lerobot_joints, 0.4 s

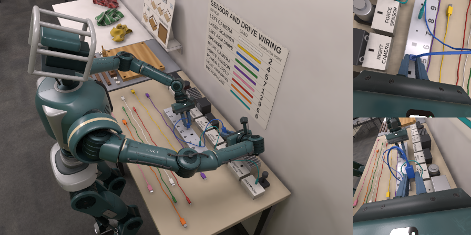R joints 72 35 -74 37 136 -87 -96, 593 -229 188, -3 86 -51, 100 2 -2, 16. L joints 73 22 -93 69 103 -53 -52, 532 7 69, -1 -52 -85, -100 1 0, 16. Torso joints 440. Base. Camera -12 -936 1167, 33 64 -70, 89 -46 0
{"right_j1.pos": 72.2, "right_j2.pos": 35.2, "right_j3.pos": -73.8, "right_j4.pos": 37.0, "right_j5.pos": 136.5, "right_j6.pos": -87.1, "right_j7.pos": -96.5, "right_grip.pos": 15, "left_j1.pos": 72.5, "left_j2.pos": 21.6, "left_j3.pos": -93.2, "left_j4.pos": 69.4, "left_j5.pos": 103.0, "left_j6.pos": -53.3, "left_j7.pos": -52.0, "left_grip.pos": 15, "t1.pos": 440.3, "forward.pos": 0.0, "left.pos": 0.0, "turn_left.pos": 0.0}

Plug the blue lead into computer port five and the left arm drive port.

{"right_j1.pos": 72.3, "right_j2.pos": 34.9, "right_j3.pos": -73.8, "right_j4.pos": 36.4, "right_j5.pos": 136.4, "right_j6.pos": -87.3, "right_j7.pos": -96.6, "right_grip.pos": 0, "left_j1.pos": 70.7, "left_j2.pos": 21.2, "left_j3.pos": -93.0, "left_j4.pos": 67.5, "left_j5.pos": 102.8, "left_j6.pos": -52.6, "left_j7.pos": -53.9, "left_grip.pos": 0, "t1.pos": 440.1, "forward.pos": 0.0, "left.pos": 0.0, "turn_left.pos": 0.0}
